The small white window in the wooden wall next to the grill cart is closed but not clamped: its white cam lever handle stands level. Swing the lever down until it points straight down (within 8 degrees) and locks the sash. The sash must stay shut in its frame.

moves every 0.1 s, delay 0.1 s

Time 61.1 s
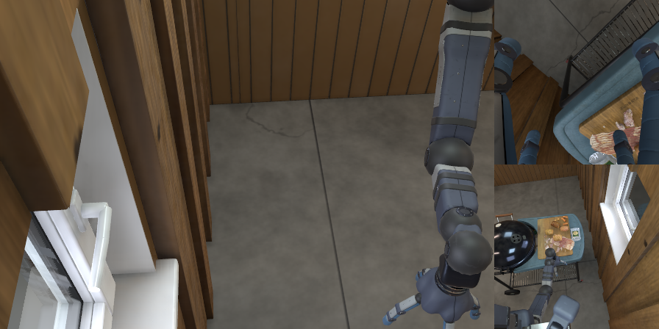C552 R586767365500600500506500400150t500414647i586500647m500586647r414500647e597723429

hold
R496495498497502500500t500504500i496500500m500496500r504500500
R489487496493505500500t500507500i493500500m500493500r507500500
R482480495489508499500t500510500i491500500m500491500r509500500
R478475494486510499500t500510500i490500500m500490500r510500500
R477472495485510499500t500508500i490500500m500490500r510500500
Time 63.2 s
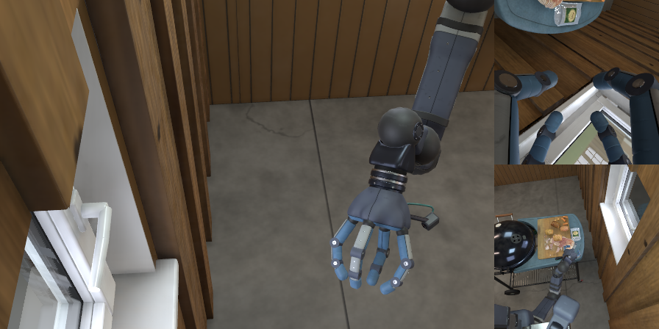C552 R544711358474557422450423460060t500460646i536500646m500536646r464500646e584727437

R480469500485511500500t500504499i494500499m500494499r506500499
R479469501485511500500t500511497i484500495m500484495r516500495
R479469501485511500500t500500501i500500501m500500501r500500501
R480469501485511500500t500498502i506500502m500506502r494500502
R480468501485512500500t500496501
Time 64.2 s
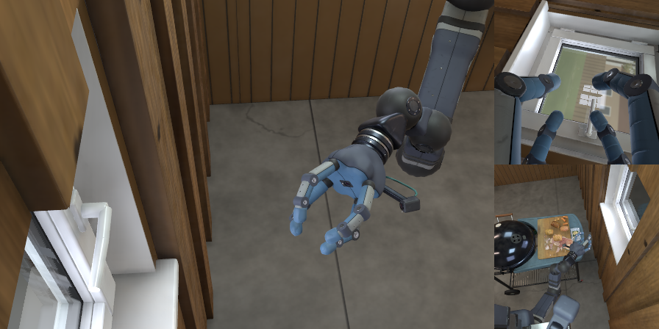C552 R521674359440513421446421528055t500464647i535500647m500535647r465500647e582720430

R485468503487512499500
R487473504489511499500
R492482504493508500500
R497492501
hold
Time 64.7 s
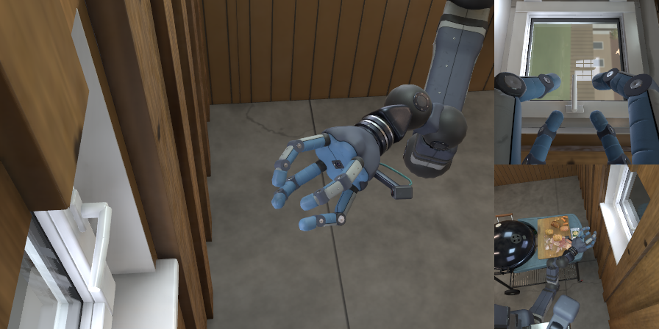C552 R514660361427500432452429552055t500464647i535500647m500535647r465500647e583713424

R500500500
hold
B500504497
B499514488
B498527477
B497540466
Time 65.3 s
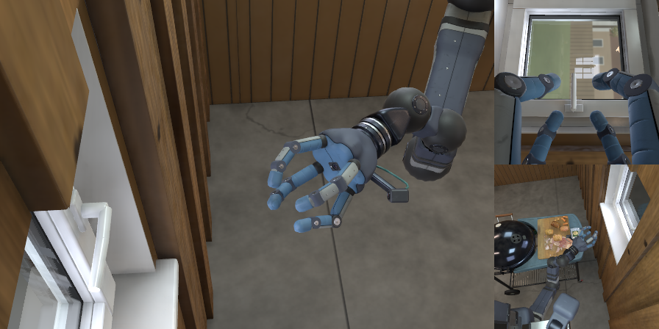C552 R512660360425500434453429553055t500464647i535500647m500535647r465500647e583712421

B496550458
B496558452
B496562448
B497563447
B497560449
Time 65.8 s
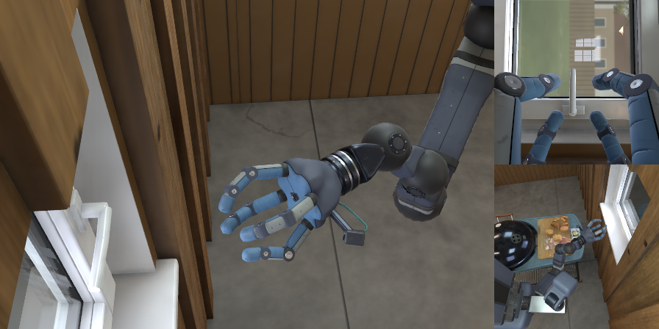C552 R493660349415500447463429560055t500464647i535500647m500535647r465500647e575712399

B497554455
B497545462
B498534471
B498521482
hold
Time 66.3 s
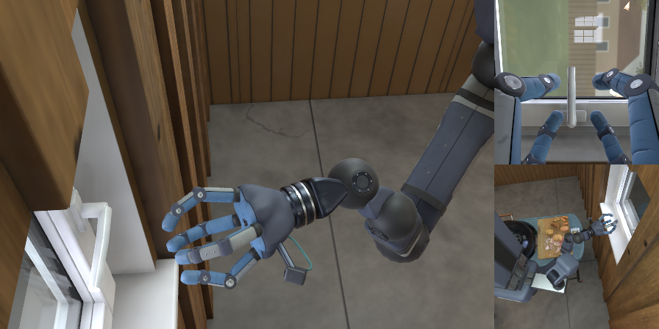C552 R476660342408500460472429565055t500464647i535500647m500535647r465500647e563712379

hold
hold
hold
hold
R498499499500501500500i499500500m500499500r501500500
R486492497501506500500t500504500i496500500m500496500r504500500
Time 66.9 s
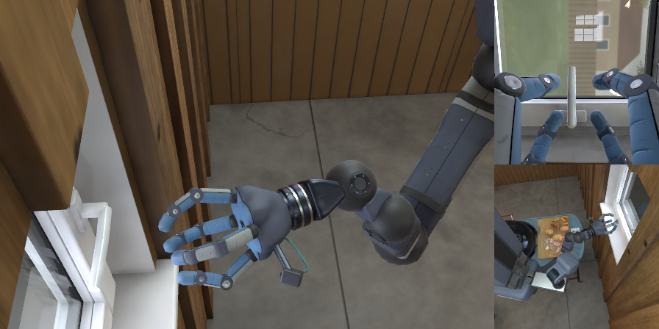C552 R476660342408500460472429565055t500464647i535500647m500535647r465500647e562712377

R474485494501510500500t500507500i492500500m500492500r508500500
R468481492501513500500t500510500i490500500m500490500r510500500
R467482493501514501500t500511500i489500500m500489500r511500500
R466482492501514501500t500511500i494500500m500494500r506500500
R466486493501513500500t500505500i494500500m500494500r506500500
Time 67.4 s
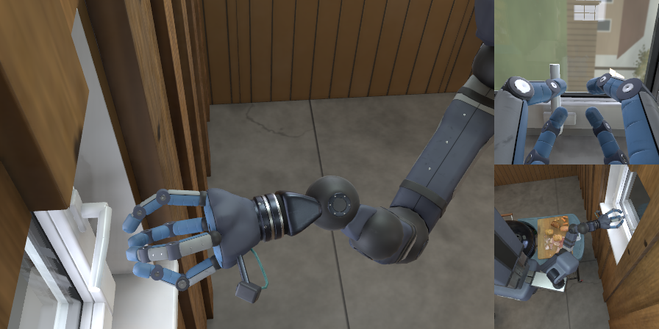C552 R465654340403500475482428567038t500473647i527500647m500527647r473500647e558699371

R471491494501510500500i497500499m500497499r503500499
R477498495501508500500t500506497i488500495m500488495r512500495
R484505496t500502500i498500500m500498500r502500500
R490509497501501500500t500504498i495500498m500495498r505500498
R495515498506500501500t500509496i488500494m500488494r512500494
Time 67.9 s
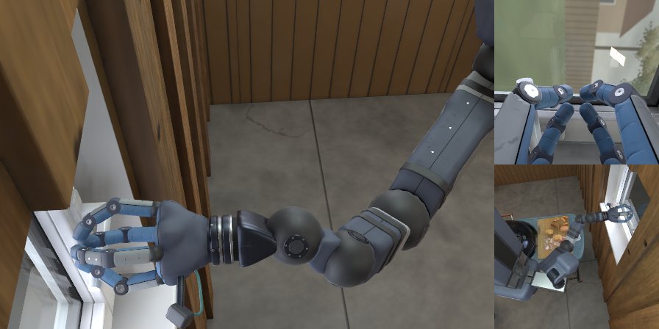C552 R449650337400500495496427568016t500483645i516500645m500516645r484500645e554683368

R499518497512500501500t500498501i502500501m500502501r498500501
R500519497516500501500
R499522497519500500500t500491505r491499505
R499526498520500500500t500489505r492499504
R499525500520500500500t500488505r492498503
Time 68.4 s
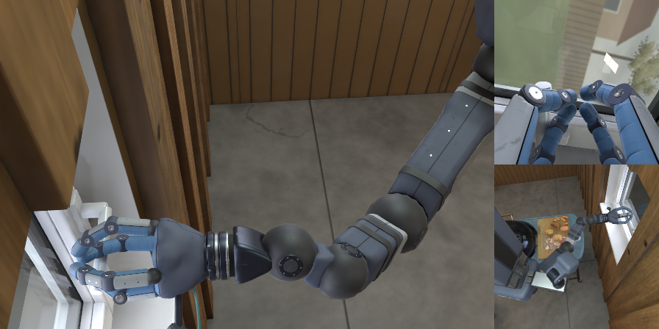C552 R448657335400499495498414551011t500489643i517500646m500517646r487502645e555687369

R498525502521500501500t500487505r492497503
R498525503521500501500t500487504r492497502
R498525505520501501500t500487504r492497502
R497524507520501501500t500487504r493496502
R497524509520500501500t500488504r493496502
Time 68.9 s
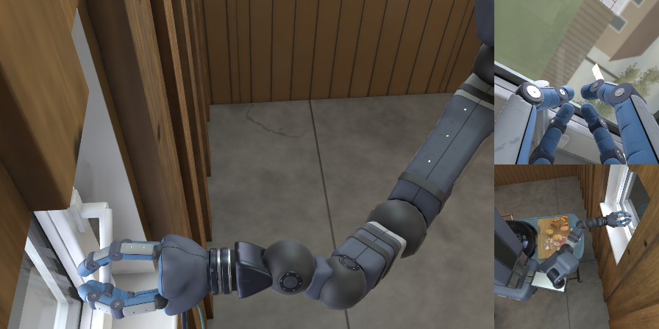C552 R448666335400499494500401517017t500484646i518500646m500518646r482502647e556694370

R497523510520500501500t500488504
R497523512520501501500
R496522514520501501500r494496501
R496521515520501501500r495496501
R496520517520501501500
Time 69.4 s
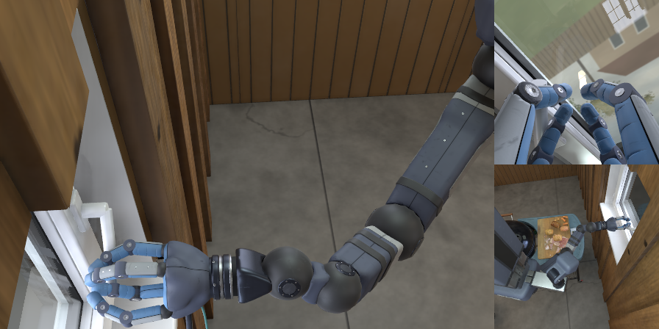C552 R448673337400500494501401484020t500482647i518500646m500518646r481501647e557701373

R496519518520500501500
R496517520520500501500
R496516521520501501500t500491503r496496502
R496514522520501501500
R496512523520501501500t500492503
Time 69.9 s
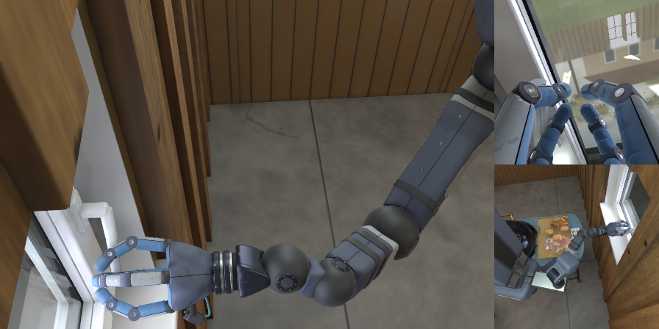C552 R448681343400500494503416447021t500481647i518500646m500518646r481500647e557708378

R496511523519500501500r496496501
R496508520515500501500t500493502
R496505517511501501500t500494502
R496503513506501501500
Rt500494501r497496500
